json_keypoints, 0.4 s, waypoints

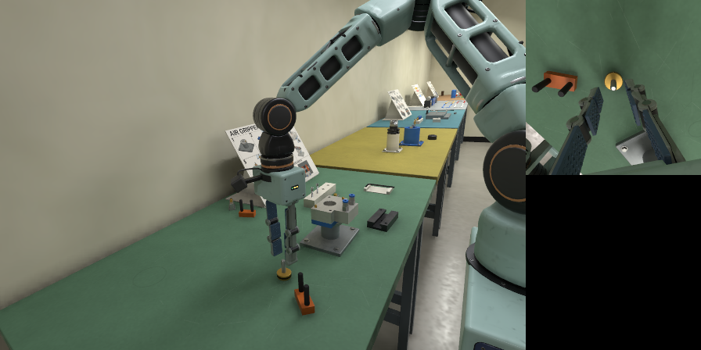R 413 54 67, 0 0 -100, 95 -31 0, 36. Base. Camera 115 488 400, 58 -76 -30, -80 -59 -8
{"arm": {"points": [413.7, 53.6, 187.3, 386.3, 62.4, 67.4, 439.9, 45.1, 67.2]}, "base": [0.0, 0.0, 0.000]}

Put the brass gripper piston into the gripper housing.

{"arm": {"points": [414.9, 55.6, 165.7, 388.0, 65.3, 45.8, 441.5, 47.7, 45.6]}, "base": [0.1, 0.0, 0.000]}
